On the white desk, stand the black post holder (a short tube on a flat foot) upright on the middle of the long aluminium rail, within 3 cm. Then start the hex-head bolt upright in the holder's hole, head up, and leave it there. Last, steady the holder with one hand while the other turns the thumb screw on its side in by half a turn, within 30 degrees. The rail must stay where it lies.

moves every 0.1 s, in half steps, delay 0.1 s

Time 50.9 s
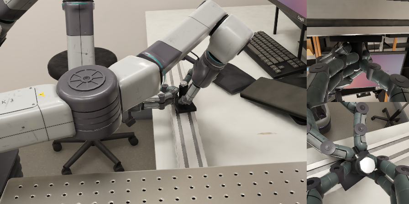C529 R515630491457582538528472592018t500482645i512519646m488516646e467584405 L506627491597500524476495597004t500511646i512493646m488487648e445534498

Rt500499500i500501500m500501500 Lt500501500i500498501m500499500
Rt500498500i500502500m500502500 Lt500502500i500497500m500498500
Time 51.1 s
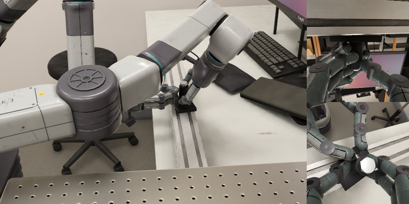C529 R515630491457582538528472592021t500480645i512520647m488517646e467584405 L506627491597500524476495597007t500513646i512492647m488485648e445534498

Rt500498500i500502500m500503500 Lt500502500i500496500m500498500
Rt500494500i500506500m500507500 Lt500506499i500491499m500495499
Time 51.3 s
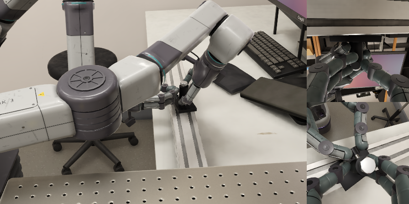C529 R515630491457582538529472592023t500479645i512521647m488518646e467584405 L506627491597500524476495597009t500514646i512491646m488484648e445534498

Rt500490500i500508500m500510500 Lt500509500i500485500m500491499
Rt500492500m500509500 Li500485500m500494499
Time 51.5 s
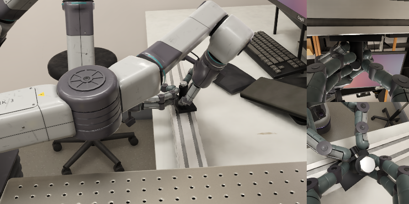C529 R515630491457582538529472592028t500477645i512523647m488521646e467584405 L506627491597500524476495597014t500516646i512487646m488483647e445534498

Ri500504500 Lt500505500i500491500m500497499
Li500498501
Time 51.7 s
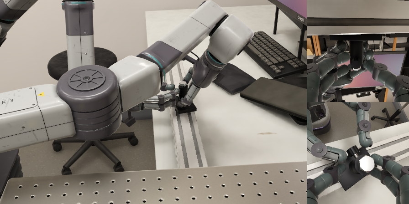C529 R515630491457582538529472592039t500471645i512528647m488527647e467584405 L506627491597500524476495597028t500522646i512476646m488478647e445534498

Li500502500m500501500
R498492495t500498501 L492496497
R510468484 L465494492
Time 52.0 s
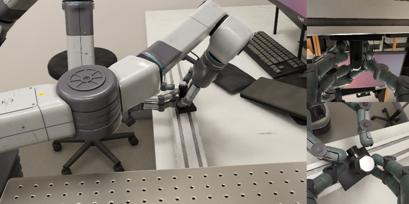C529 R515630491457582538529472592040t500471645i512528647m488528647e467584405 L506627491597500524476495597028t500523646i512477647m488478646e445534498

R522438474 L436488484i500501500e498498495
R521414476t500501500 L420476480e491490497
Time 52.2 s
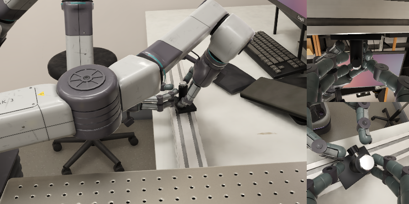C529 R517626490457582538529472592042t500470646i512528647m488528647e466581406 L502626490597500524476495597027t500523646i512478646m488479647e444533497

R510412484 L426466482
R501434490 L447470488
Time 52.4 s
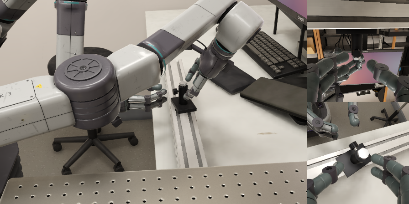C529 R519617488457582538529472592042t500470646i512528647m488528647e464576411 L494624488597500524476495597027t500523646i512478647m488479647e442531497

R496458492 L467480491
R488478498498498499500e484500533 L481486493
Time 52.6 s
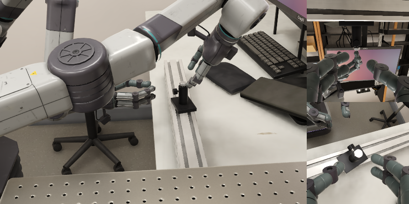C529 R520611487457582538529472592041t500470646i512528647m488528647e461573417 L488621487597500524476495597027t500523646i512479647m488479647e441530496

R488478498e492516516 L480486495
R490480492500500500500e501524504 L482488496
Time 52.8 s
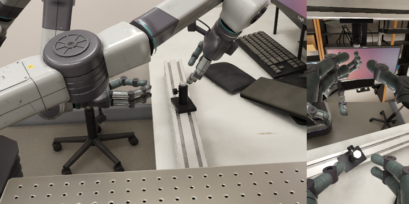C529 R520609487457582537528473592041t500470646i512528647m488528647e461574419 L487620487597500524476495597027t500523646i512479647m488479647e440529497

R493488489e500516500 L489492496
Re497508501
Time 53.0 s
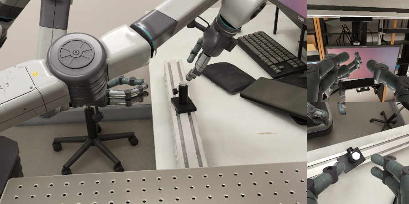C529 R520607487456582538528472592041t500471646i512528647m488528647e461576419 L485619486597500524476495597027t500523646i512479647m488479647e440528497

hold
hold
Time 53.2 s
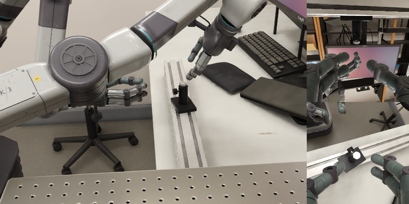C529 R520607487457582538528472592041t500471646i512528647m488528647e461576419 L485619486597500524476495597027t500523646i512479647m488479647e440529496

R491496495
hold
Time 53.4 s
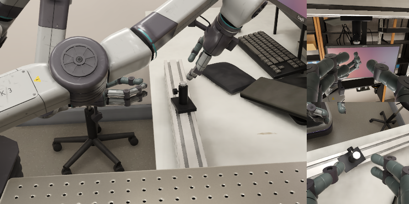C529 R520607487457582538528472592041t500471646i512528647m488528647e461575419 L485619486597500524476495597027t500523646i512479647m488479647e440529496

L498496499
hold
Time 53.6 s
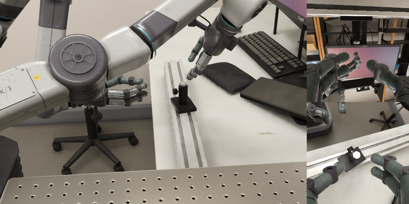C529 R520607487457582538528472592041t500471646i512528647m488528647e460575420 L485619486597500524476495597027t500523646i512479647m488479647e440529496

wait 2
R489500496
hold
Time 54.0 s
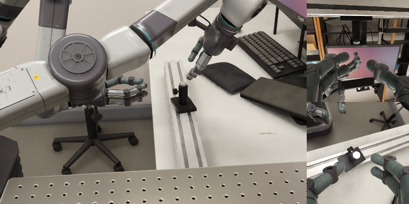C529 R520607487457582538528472592041t500471646i512528647m488528647e460575420 L485619486597500524476495597027t500523646i512479647m488479647e440528496

hold
hold
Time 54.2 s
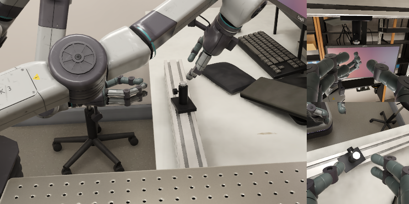C529 R520607487457582538528473592041t500471646i512528647m488528647e460575420 L485619486597500524476495597027t500523646i512479647m488479647e440528496

hold
hold
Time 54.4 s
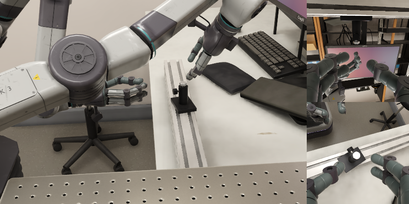C529 R520607487457582538528473592041t500471646i512528647m488528647e461575420 L485619486597500524476495597027t500523646i512479647m488479647e440528496

hold
hold
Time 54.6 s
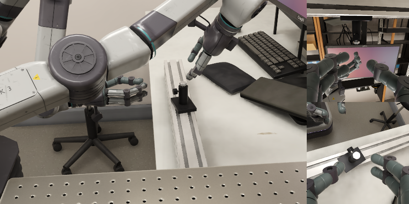C529 R520607487457582538528473592041t500471646i512528647m488528647e461575420 L485619486597500524476495597027t500523646i512479647m488479647e440528496

hold
hold
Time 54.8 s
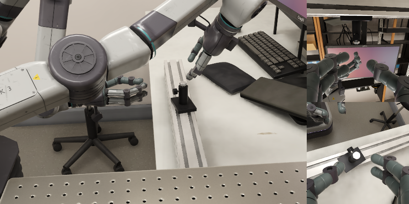C529 R520607487457582538528473592041t500471646i512528647m488528647e461575420 L485619486597500524476495597027t500523646i512479647m488479647e440528496

hold
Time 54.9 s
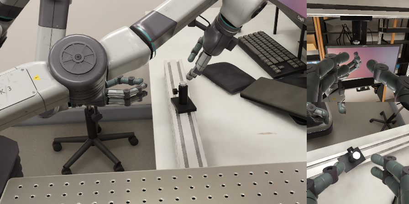C529 R520607487457582538528473592041t500471646i512528647m488528647e461575420 L485619486597500524476495597027t500523646i512479647m488479647e440528496

hold
hold
hold
hold
hold
hold
hold
hold
hold
hold
hold
hold
hold
hold
R491498495
done
